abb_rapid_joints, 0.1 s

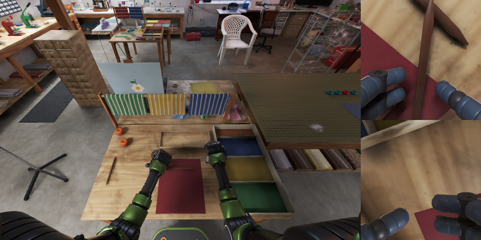R joints -7 4 91 -15 -58 -156, 556 -189 76, 0 1 -100, -97 23 0, 22, tips 0 -20 130, 12 19 131, -12 19 131. L joints -19 3 87 -34 -68 -118, 515 132 41, 0 0 -100, 81 58 0, 31, tips 0 24 146, 12 -24 147, -12 -24 147. Torso joints 736. Base. Head 0 48. Camera 112 0 941, 67 0 -74, 0 -100 0
T_ROB_R: MoveAbsJ [-6.6,3.9,91.3,-14.7,-57.6,-156.4], vmax, fine, tool0;
T_ROB_R: g_MoveTo 21.6;
T_ROB_R: Set_thumb [0.0,-19.9,130.0];
T_ROB_R: Set_index [11.5,18.6,131.1];
T_ROB_R: Set_middle [-11.5,19.1,131.1];
T_ROB_L: MoveAbsJ [-19.1,2.6,86.9,-34.4,-67.7,-118.3], vmax, fine, tool0;
T_ROB_L: g_MoveTo 30.8;
T_ROB_L: Set_thumb [0.0,23.8,145.9];
T_ROB_L: Set_index [11.5,-24.1,147.0];
T_ROB_L: Set_middle [-11.5,-24.1,146.9];
Set_torso [736.3];
Set_base [0.0,0.0,0.0];
Set_head [-0.1,47.9];

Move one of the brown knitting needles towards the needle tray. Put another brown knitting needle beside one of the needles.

T_ROB_R: g_MoveTo 21.8;
T_ROB_R: Set_index [11.5,17.9,131.1];
T_ROB_R: Set_middle [-11.5,19.6,131.0];
T_ROB_L: g_MoveTo 22.6;
T_ROB_L: Set_thumb [0.0,20.6,145.4];
T_ROB_L: Set_index [11.5,-20.9,146.5];
T_ROB_L: Set_middle [-11.5,-20.8,146.4];
Set_base [0.1,0.0,0.0];
Set_head [-0.3,48.0];
